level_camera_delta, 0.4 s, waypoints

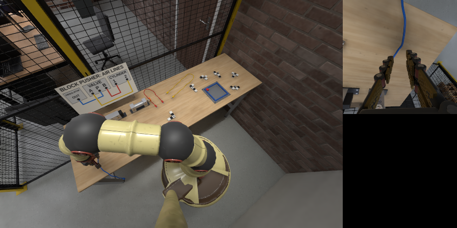R -534 922 129, -31 95 3, -57 -16 -81, 30. Base. Camera 1035, 0 88 47, 100 -1 0

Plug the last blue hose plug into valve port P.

R545513430500487476500 B500500500
